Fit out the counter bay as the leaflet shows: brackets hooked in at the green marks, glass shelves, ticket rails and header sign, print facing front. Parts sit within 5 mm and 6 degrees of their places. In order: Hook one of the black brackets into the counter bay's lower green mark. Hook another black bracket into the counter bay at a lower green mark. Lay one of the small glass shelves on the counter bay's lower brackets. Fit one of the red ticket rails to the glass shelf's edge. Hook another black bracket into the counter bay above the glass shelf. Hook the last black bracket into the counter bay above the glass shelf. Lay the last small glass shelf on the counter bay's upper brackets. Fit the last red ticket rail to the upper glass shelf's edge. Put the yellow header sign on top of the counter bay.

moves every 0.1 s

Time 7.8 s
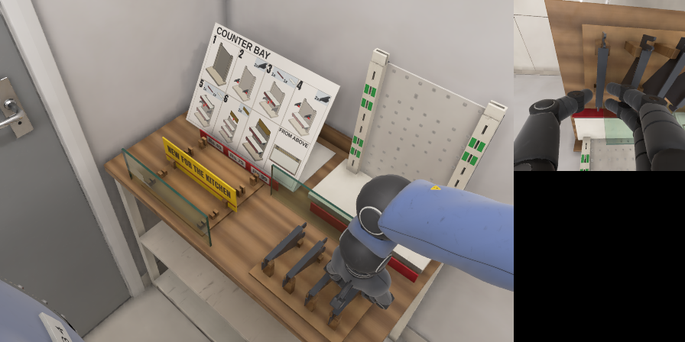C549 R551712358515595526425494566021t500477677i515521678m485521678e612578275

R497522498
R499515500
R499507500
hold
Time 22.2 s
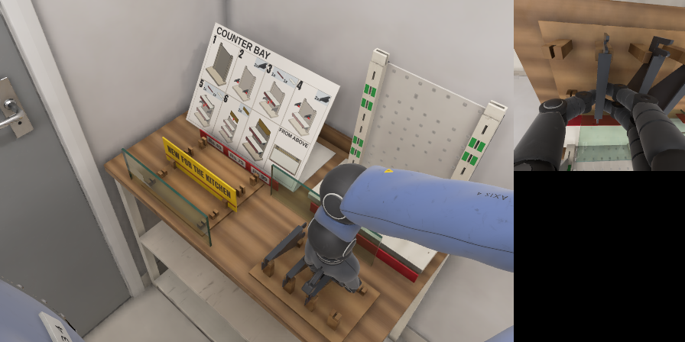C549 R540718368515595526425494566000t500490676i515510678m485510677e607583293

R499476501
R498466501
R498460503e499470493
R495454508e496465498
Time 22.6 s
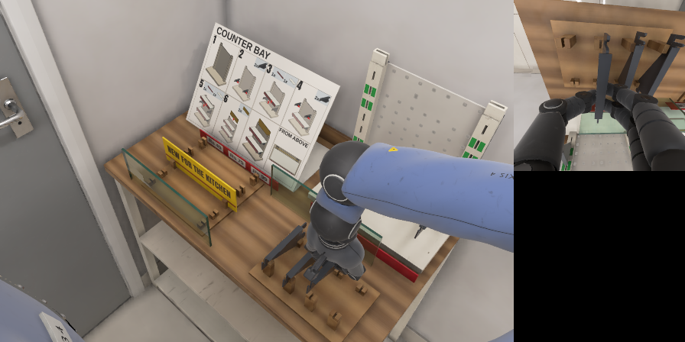C549 R540703369515595526425494565000t500490676i515510678m485510677e606575292

R492451515e494465503
R491453522e492469508
R492459530500499500500e490473511
R497473540e489482517
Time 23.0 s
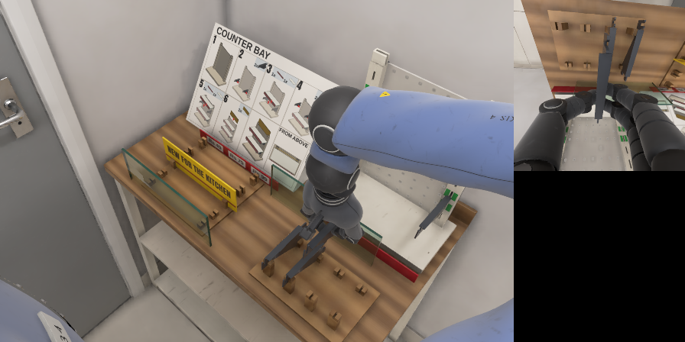C549 R537685380515595527424493565000t500490676i515510678m485510677e602561295

R502486548
R505499552
R506507551501500500500
R506510550e491514527
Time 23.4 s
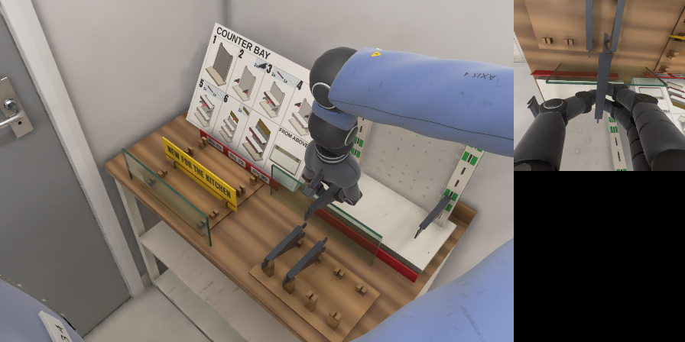C549 R539686401514595526424493565000t500490676i515510678m485510677e597561307

R506510549e489512528
R505510551e488511528
R506512551e487516529
R508514547502500499500e489518525
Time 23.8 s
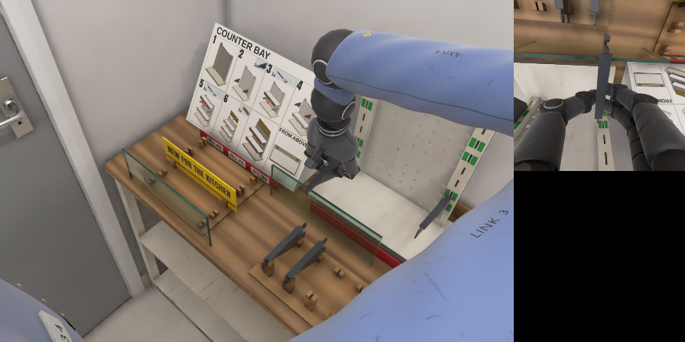C549 R541691423514595526424493565000t500490676i515510678m485510677e591565320

R510516540e492518519
R512516530e495517513
R513514521e497516509
R511510514e499513505
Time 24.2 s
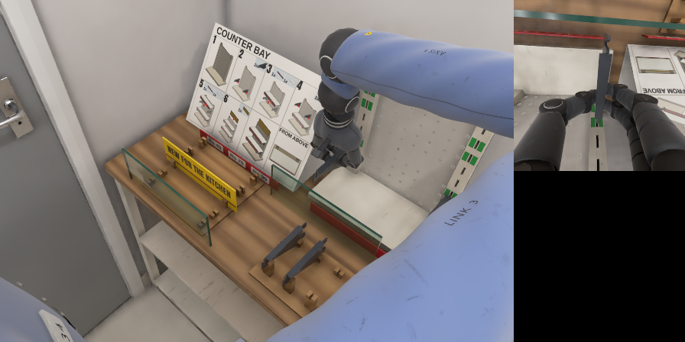C549 R547698435514595527424493565000t500490676i515510678m485510677e587571327

R507507509e500508502
R503502505
hold
hold
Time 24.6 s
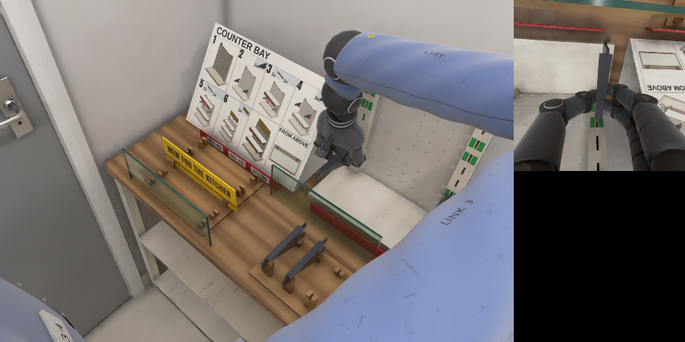C549 R548700437515595528424493565000t500490676i515510678m485510677e586573328

hold
R500499501
R501499502500499500500
R502499504
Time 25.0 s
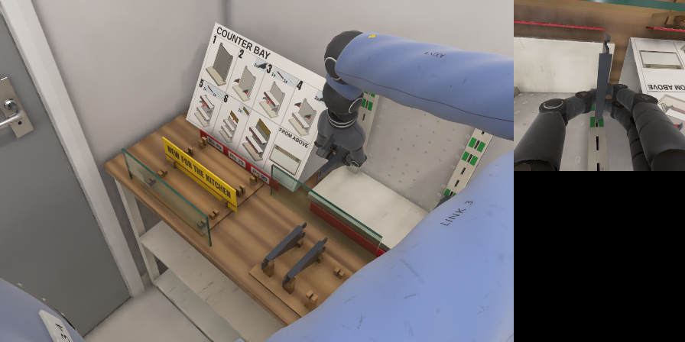C549 R549700437514595528424493564000t500490676i515510678m485510677e586573328

R503499504499500500500
R502499505499500500500
R502499505
R502499504
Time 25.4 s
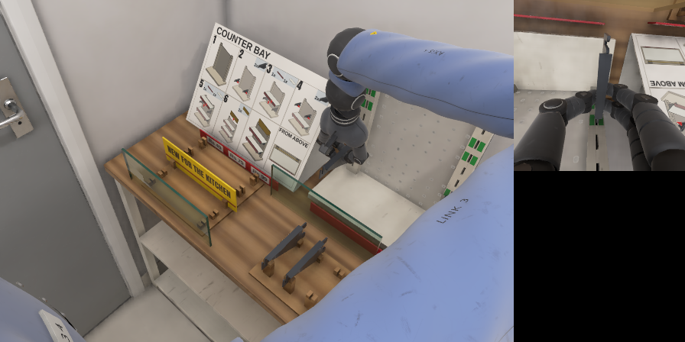C549 R550700440514595527424493564000t500490676i515510678m485510677e586574330

R502498503
R503498504
R504498505
R506498507
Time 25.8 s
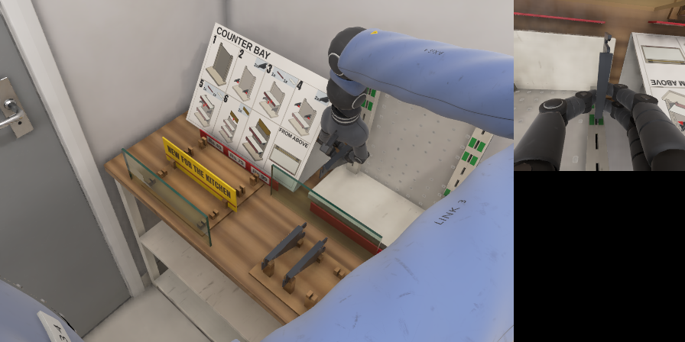C549 R550700440514595527423493564000t500490675i515510678m485510677e585574330

R507498508
R506499508
R505500505
R504501504
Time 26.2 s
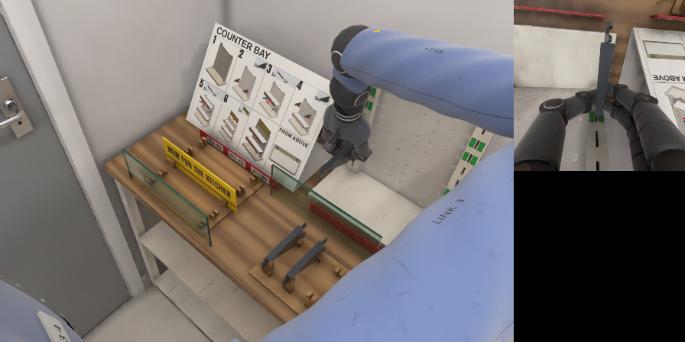C549 R552700442514595527424493564000t500490675i515509678m485510677e585575331

R503503503
R499499500500500500500
hold
hold
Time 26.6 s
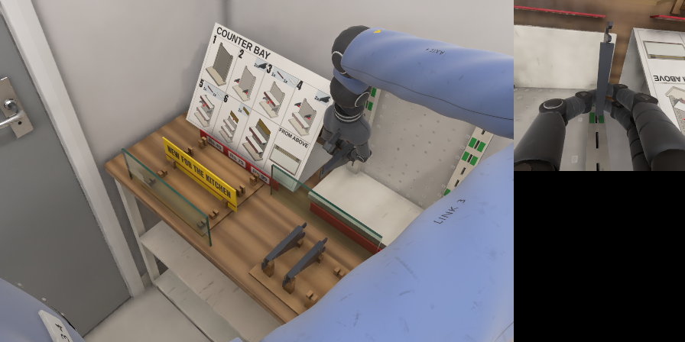C549 R552701442514595527423493564000t500490675i515509678m485510677e585575330

hold
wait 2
R498498499
R497498497
R496498495
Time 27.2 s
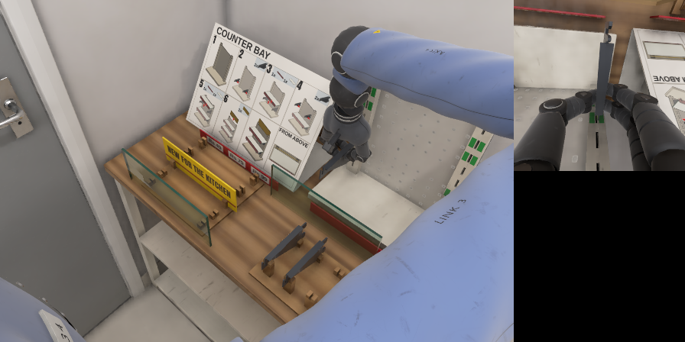C549 R552701441514595527424493564000t500490676i515509678m485510677e586575330

R496498495500501499500
R498498498
R499498501
R501498502
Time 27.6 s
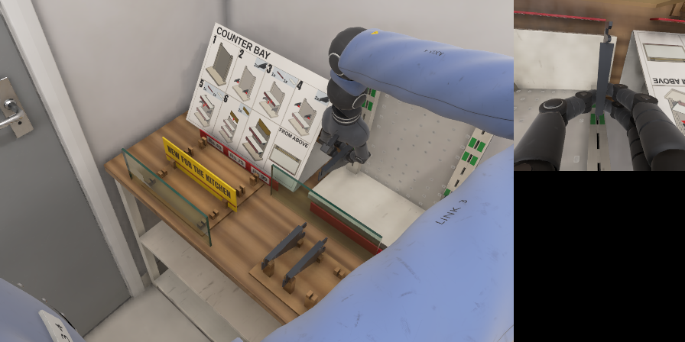C549 R551701440515595527424494565000t500490676i515509678m485510677e586575330

R501498502
hold
hold
hold
R499499500
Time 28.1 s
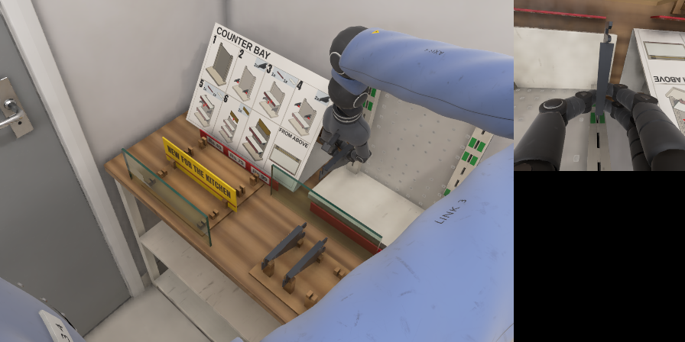C549 R552700441515595527424494565000t500490676i515509678m485510677e585575330

R501499502501500500500
R502499503
R502498503
R501498503
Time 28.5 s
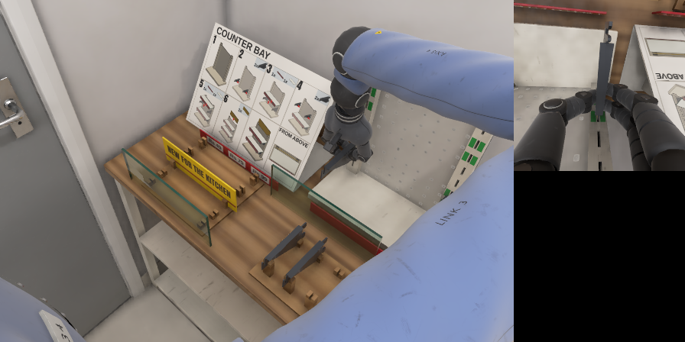C549 R553701442515595527424493565000t500490676i515509678m485510677e586575330

R502498504
R503498505
R503498504
R502499502
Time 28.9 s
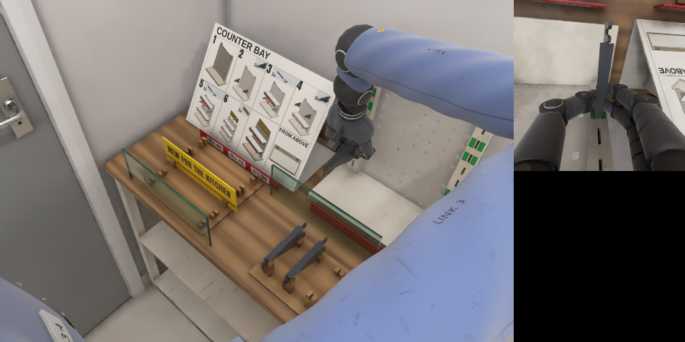C549 R555701444515595527424493565000t500490675i515509678m485510677e585576331

R500500501
R500501501
R499503500
R500504500
